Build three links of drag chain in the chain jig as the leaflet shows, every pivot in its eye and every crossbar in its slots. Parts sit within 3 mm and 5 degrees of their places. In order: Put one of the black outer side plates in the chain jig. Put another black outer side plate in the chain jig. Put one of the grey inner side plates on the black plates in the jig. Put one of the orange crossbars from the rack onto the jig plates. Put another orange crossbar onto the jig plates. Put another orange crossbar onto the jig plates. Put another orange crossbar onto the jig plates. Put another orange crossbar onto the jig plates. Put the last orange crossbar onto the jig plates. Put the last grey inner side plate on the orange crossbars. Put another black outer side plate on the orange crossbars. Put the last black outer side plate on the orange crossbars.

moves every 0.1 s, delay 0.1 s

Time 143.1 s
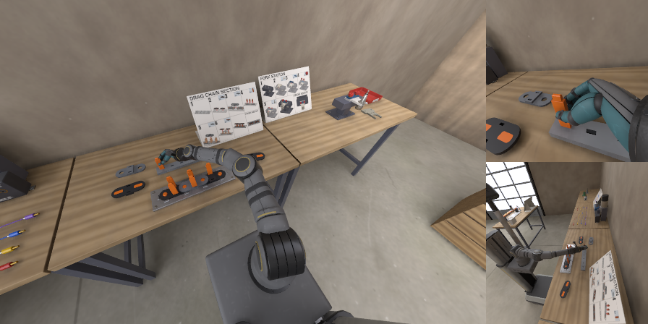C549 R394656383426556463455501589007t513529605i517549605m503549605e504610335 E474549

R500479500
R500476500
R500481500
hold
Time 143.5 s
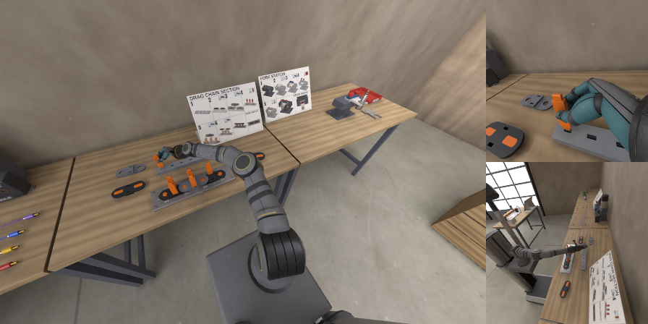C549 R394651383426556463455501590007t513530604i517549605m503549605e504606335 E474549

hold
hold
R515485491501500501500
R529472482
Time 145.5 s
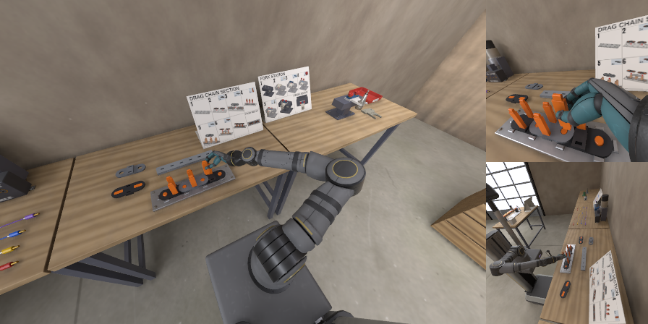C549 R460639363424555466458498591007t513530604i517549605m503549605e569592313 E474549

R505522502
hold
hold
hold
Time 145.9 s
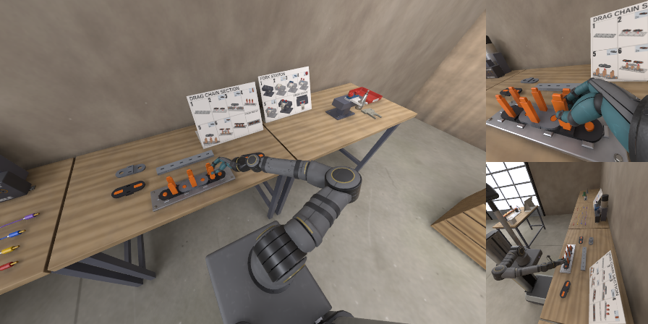C549 R464649364424555466458498591007t513530604i517549605m503549605e572600314 E474549

hold
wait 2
R499500501
R498501502
R498502502
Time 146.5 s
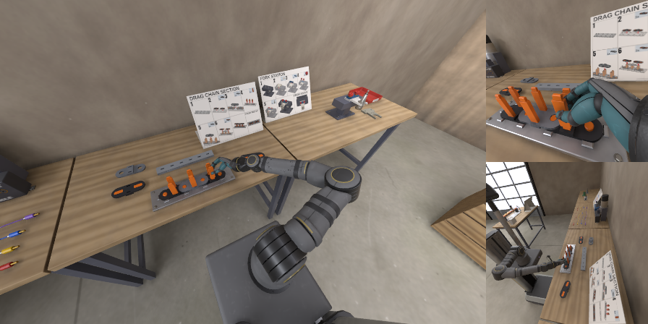C549 R463649364424555466458498591007t513530604i517549605m503549605e571600314 E474549

R498503502
R498503501
R498504501
R498505501
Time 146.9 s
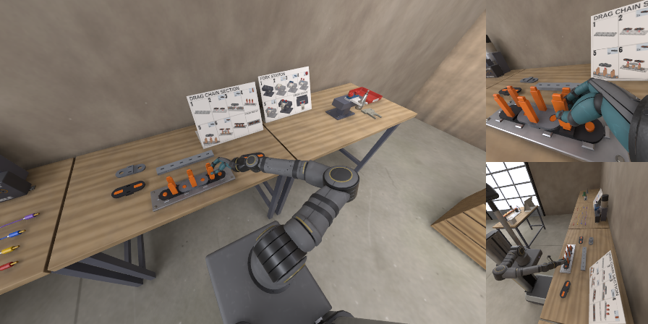C549 R463650365424555466458498591007t513530604i517549605m503549605e571600315 E474549

R499507501501500500500
R500507500
R500507500
hold
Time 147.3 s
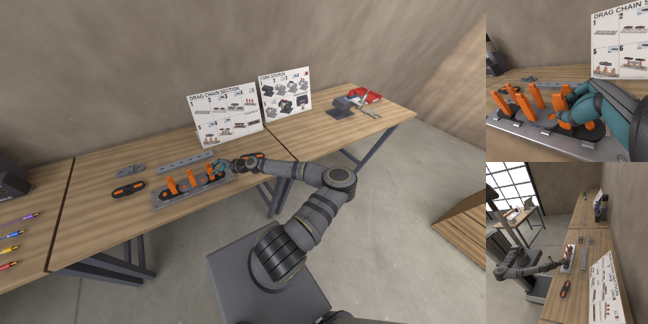C549 R462652365424555466458497591007t513530604i517549605m503549605e571602315 E474549

R500502500
hold
hold
hold
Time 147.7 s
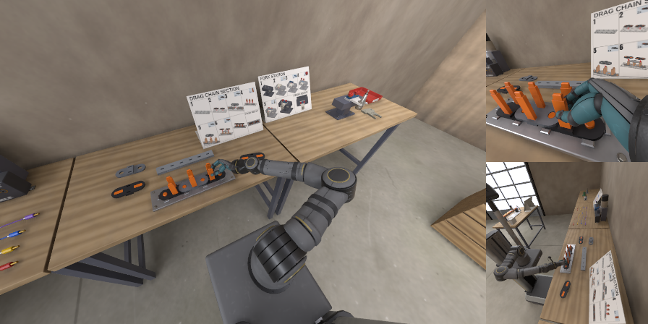C549 R463653365424555466458497591007t513530604i517549605m503549605e571603315 E474549

Rt500501500i500499500
Rt499500500i499500500
Rt500499500i500501500m500501500
Rt500498500i500502500m500502500
Rt500497500i500503500m500503500
Rt500497500i500504500m500504500
R500500500t500496500i500504500m500504500
hold
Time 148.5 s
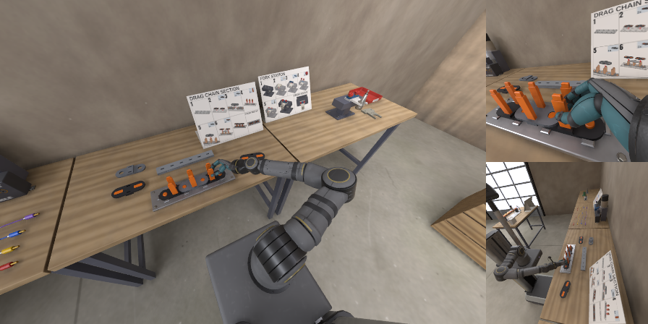C549 R463653365424555466458497591013t513527605i517552605m503552605e571603315 E474549

hold
hold
R506496503
R517489508e510503489
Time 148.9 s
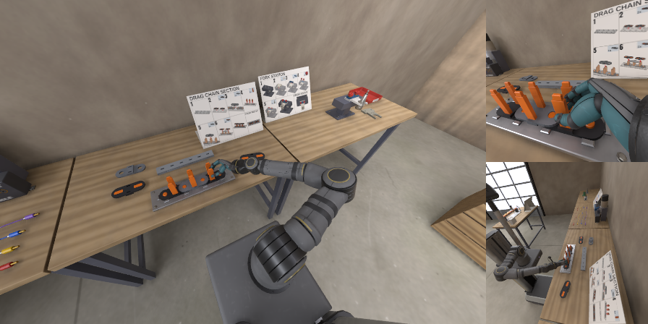C549 R463653365424555466458497591018t512524604i517555605m503555605e571603315 E474549

R524480511t500495500i500505500m500506500e512499485
R522472510t500489500i500511500m500511500
R514465507t500484500i500516500m500515500
R507458504t500482500i500518500m500516500
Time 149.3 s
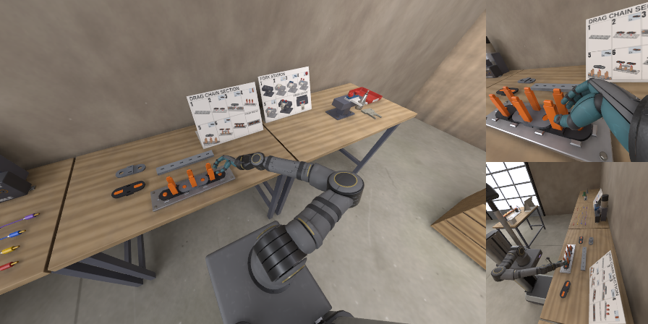C549 R469648367424555466458497591027t512520605i517559605m503559605e574602311 E474549

R502463501t500481500i500518500m500518500
R500477500t501484500i500515500m500519500
Rt500485498i500511499m500515500
Ri500508498
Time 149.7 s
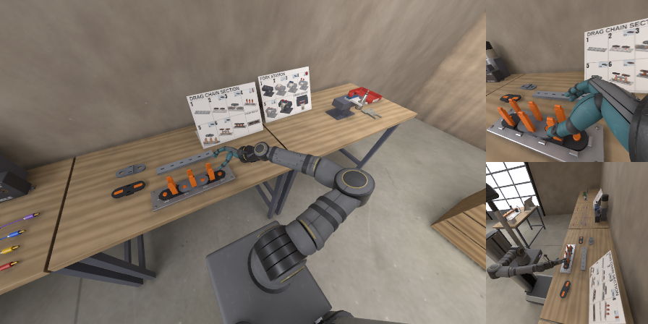C549 R471635368424556466458497591070t513498605i517581606m503581605e574595308 E474549

hold
hold
hold
hold
R500500501
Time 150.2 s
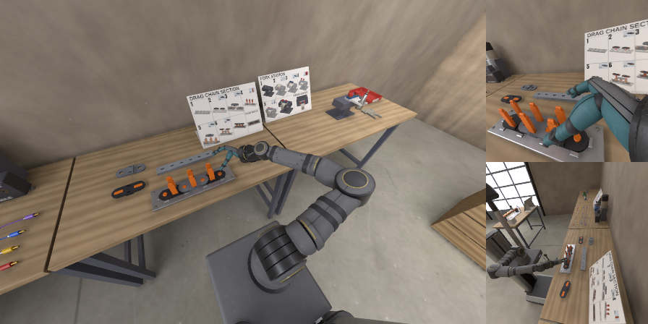C549 R471635368424555466458497591081t512489603i517586605m503589605e574595308 E474549

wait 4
Ri499503499m500490501
Ri497503499m500463490
Ri496502499m501450469
Rm502461461
Rm502482469
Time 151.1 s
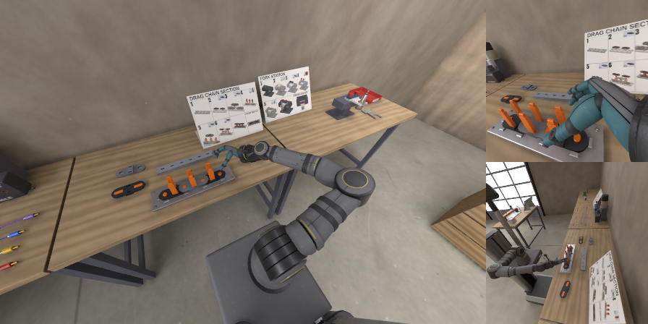C549 R471635368424555466458497591070t512489603i515589604m503555596e574595308 E474549

hold
Rm500498494
Rm500499496
Rm500500497
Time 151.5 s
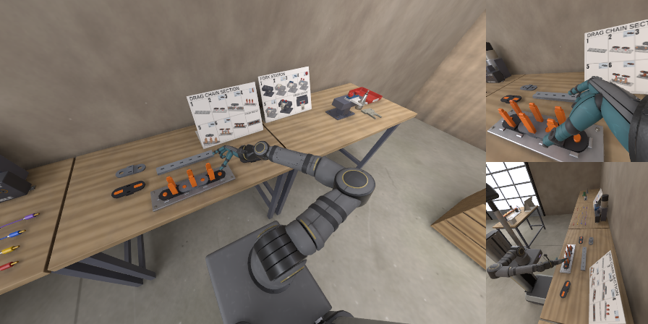C549 R471635368424555466458497591061t512489603i513589604m505537565e574595308 E474549

B504507500
B512520500
B520534500
B525543500
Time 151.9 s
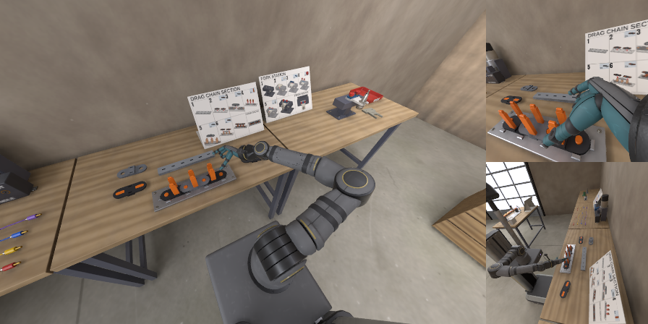C549 R470635368424555466458497591061t512489603i513589604m505537562e573595309 E474549

B528549500
B529550500
B528547500
B524540500
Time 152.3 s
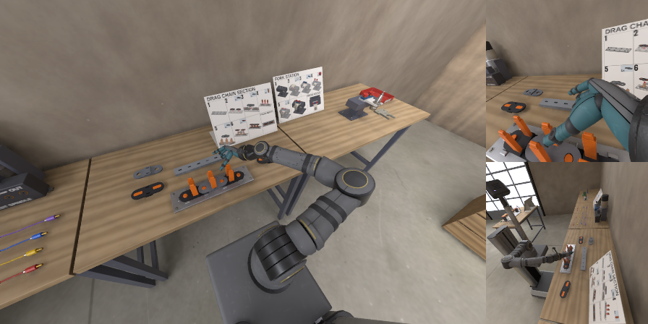C549 R471635368424555466458497591061t512489603i513589604m505537562e571595309 E474549

B517530500
B509517500
hold
hold
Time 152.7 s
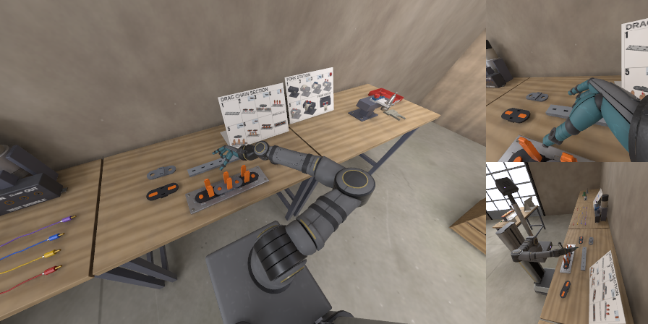C549 R471635368424556466458497591061t512489603i513589604m505537562e575595308 E474549

hold
hold
hold
hold
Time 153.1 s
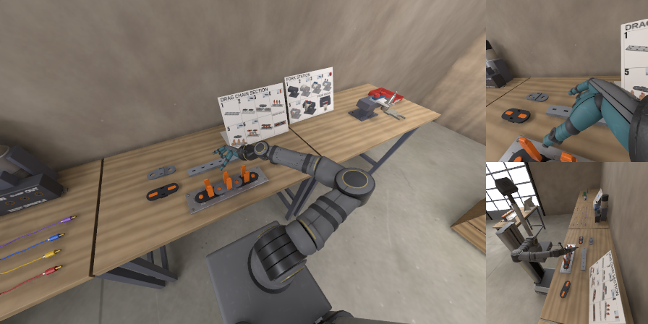C549 R471635368424555466458497591061t512489603i513589604m505537562e574595308 E474549

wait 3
R481506504500500499500t500509501i499495501
R462512508500501498500
R446516511t500507501
R443517512500501498500t500504501i500497501
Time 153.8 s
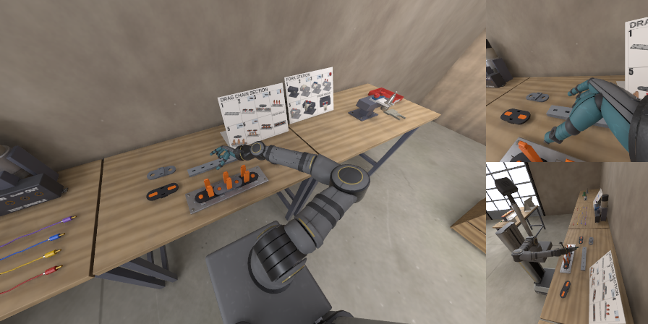C549 R465637370424556466458497591053t512495604i513584605m505537562e571594313 E474549

R443517512t500501500i500497500
R443517511501501498500
R443517511
R443517511500502498500
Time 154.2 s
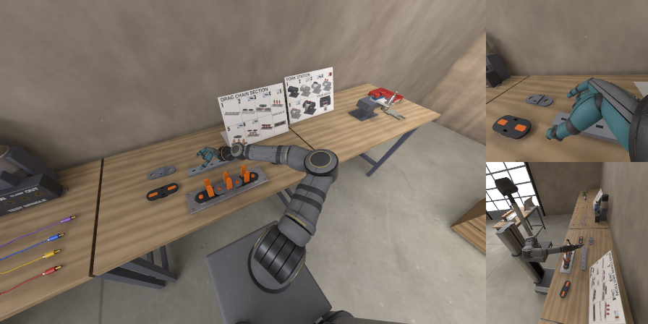C549 R446643373425557466458498591047t513498604i512581605m505537562e555593326 E474549

R444517512
R444517512500502498500
R444517512
R443517511501501498500
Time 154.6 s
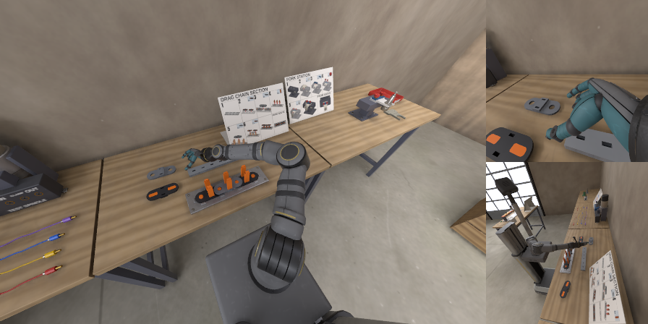C549 R429648377426559467459499591048t513498604i512581605m505537562e536594334 E474549

R443517511
R445517511501501498500
R456518507
R468517503500502499500
